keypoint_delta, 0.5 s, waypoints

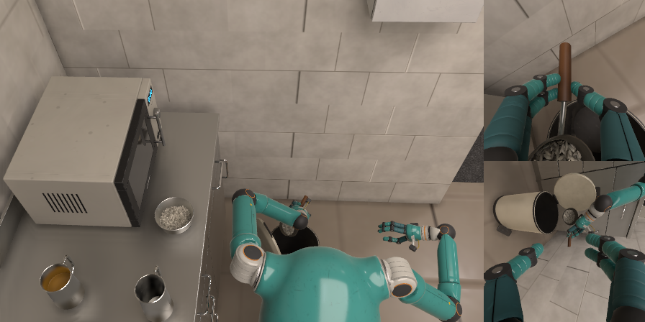R 549 1684 943, -87 43 24, -41 -90 11, 59, tips 0 -39 146, 12 38 147, -12 38 147. L 229 1823 1165, 12 68 72, 82 34 -46, 11, tips 0 16 145, 12 -13 146, -12 -12 146. Camera 2309, -2 78 62, 100 3 0

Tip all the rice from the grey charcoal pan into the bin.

R500499500502506499498498500t500500500i500500500m500500500 L507503495476492511496497500t500476488i500519493m500525485
